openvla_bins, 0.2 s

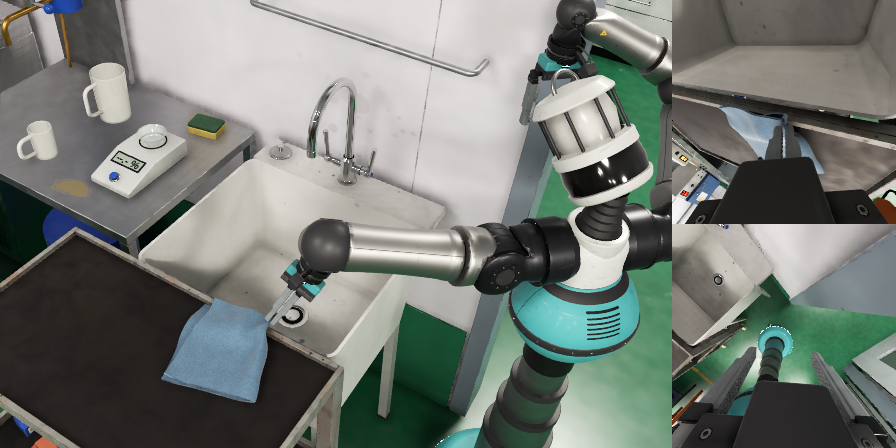R 428 -221 1419, -5 73 68, 97 -13 21, 80. L -134 199 1472, -57 71 42, 76 64 -4, 4. Camera 2072, 4 -73 -68

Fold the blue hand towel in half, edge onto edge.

128 128 128 128 128 128 255 129 128 128 128 128 128 56
